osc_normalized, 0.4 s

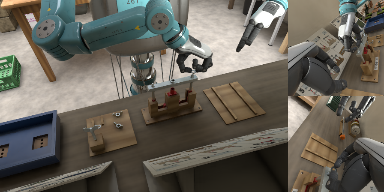R 426 77 158, 0 1 -100, 27 96 1, 3, tips 18 33 107, 19 58 108, 6 45 64. L 402 235 207, 1 -37 -93, -66 69 -29, 11, tips 15 -29 124, 15 -65 125, 6 -44 74. Base. Camera 856 -161 565, -68 12 -72, 24 97 -6

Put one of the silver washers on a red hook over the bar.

[0.004, -0.007, -0.038, 0.000, 0.000, 0.000, 1.00, 0.000, 0.000, 0.000, 0.000, 0.000, 0.000, 0.000, 0.000, 0.000, 0.000, 0.000, 0.000, 0.000, 0.000, 0.000, 0.78, 0.000, 0.000, 0.000, 0.000, 0.000, 0.000, 0.000, 0.000, 0.000, 0.000, 0.000, 0.000]
